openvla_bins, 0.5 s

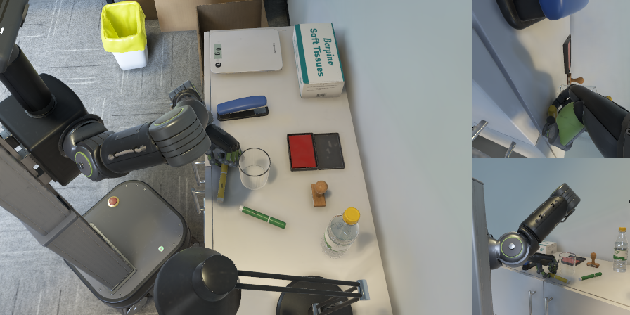R -31 27 1112, -7 94 33, 99 11 -11, 7, tips 18 34 97, 21 66 97, 6 50 71, -12 46 63, -26 44 58. Camera 1793, -3 -48 -88

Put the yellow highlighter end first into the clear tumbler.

116 109 113 131 145 137 0 129 131 127 129 125 127 128 128 125 128 128 125 129 128 126
